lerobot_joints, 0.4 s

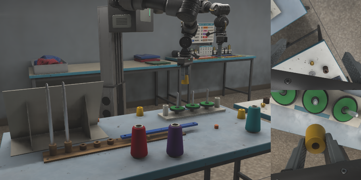R joints 80 7 -114 106 -68 -16 25, 396 -67 214, 0 0 -100, -31 -95 0, 37. L joints 90 30 -102 84 -78 1 144, 573 263 328, 0 0 -100, 0 100 0, 110. Torso joints 941. Camera 649 -1589 485, -34 91 -22, 94 35 -2
{"right_j1.pos": 79.9, "right_j2.pos": 7.2, "right_j3.pos": -113.7, "right_j4.pos": 105.8, "right_j5.pos": -68.4, "right_j6.pos": -16.1, "right_j7.pos": 25.5, "right_grip.pos": 33, "left_j1.pos": 90.3, "left_j2.pos": 30.5, "left_j3.pos": -102.2, "left_j4.pos": 84.2, "left_j5.pos": -78.0, "left_j6.pos": 1.5, "left_j7.pos": 143.9, "left_grip.pos": 100, "t1.pos": 940.8}

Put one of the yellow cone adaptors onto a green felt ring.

{"right_j1.pos": 79.6, "right_j2.pos": 12.0, "right_j3.pos": -112.3, "right_j4.pos": 99.1, "right_j5.pos": -67.2, "right_j6.pos": -13.8, "right_j7.pos": 28.1, "right_grip.pos": 28, "left_j1.pos": 90.3, "left_j2.pos": 30.5, "left_j3.pos": -102.2, "left_j4.pos": 84.3, "left_j5.pos": -78.1, "left_j6.pos": 1.5, "left_j7.pos": 143.9, "left_grip.pos": 100, "t1.pos": 940.5}
